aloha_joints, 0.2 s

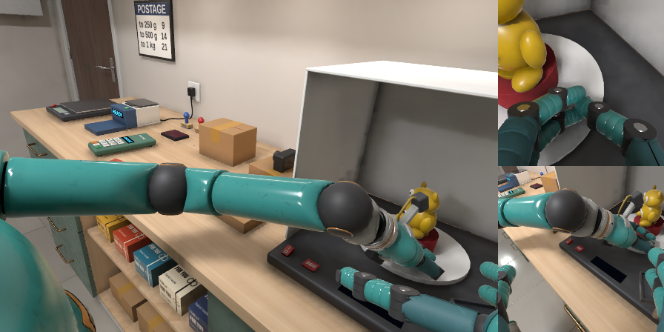R joints 29 62 55 131 111 -86 90, 391 -293 207, 57 70 -43, 75 -66 -9, 126, tips 0 -75 146, 12 74 147, -12 74 147. L joints 109 4 -57 64 28 -67 145, 628 -270 64, 71 -40 -58, -49 -87 1, 0, tips 0 3 144, 12 -3 146, -12 -4 145. Torso joints 381. Camera 122 -305 411, 68 60 -42, 68 -73 5
[1.902, 0.063, -0.987, 1.124, 0.487, -1.169, 2.522, 0.00, 0.000, 0.003, 0.144, 0.012, -0.003, 0.146, -0.012, -0.004, 0.145, 0.503, 1.088, 0.952, 2.282, 1.939, -1.498, 1.578, 1.00, 0.000, -0.075, 0.146, 0.012, 0.074, 0.147, -0.012, 0.074, 0.147, 0.381]

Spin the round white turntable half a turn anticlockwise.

[1.913, 0.063, -0.975, 1.126, 0.498, -1.184, 2.514, 0.00, 0.000, -0.003, 0.142, 0.012, 0.002, 0.143, -0.012, -0.001, 0.143, 0.503, 1.089, 0.952, 2.282, 1.939, -1.498, 1.578, 1.00, 0.000, -0.075, 0.146, 0.012, 0.074, 0.147, -0.012, 0.074, 0.147, 0.381]
